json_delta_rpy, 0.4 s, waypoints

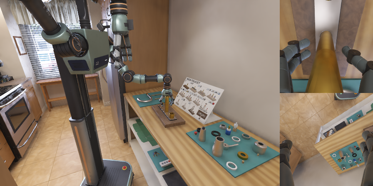R 379 -367 1430, 0 0 -100, 0 100 0, 126, tips 0 -75 146, 12 74 147, -12 74 147. L 564 202 971, 0 3 -100, -93 -37 -1, 60, tips 0 38 145, 12 -38 147, -12 -38 146. Base. Camera 524 -860 1498, -16 92 -37, 99 16 -5

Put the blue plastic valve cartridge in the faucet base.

{"right": {"position": {"x": 0.2, "y": 0.1, "z": 0.0}}, "left": {"position": {"x": -0.6, "y": 0.8, "z": -0.4}, "rotation": {"roll": 0.0, "pitch": 0.1, "yaw": 0.0}, "grip": 0.57, "thumb": {"thumb_x": 0.0, "thumb_y": 6.1, "thumb_z": -0.1}, "index": {"index_x": 0.0, "index_y": -6.1, "index_z": 0.0}, "middle": {"middle_x": 0.0, "middle_y": -6.1, "middle_z": 0.0}}, "base": {"forward": 0.0, "left": -0.1, "turn_left": 0.0}}
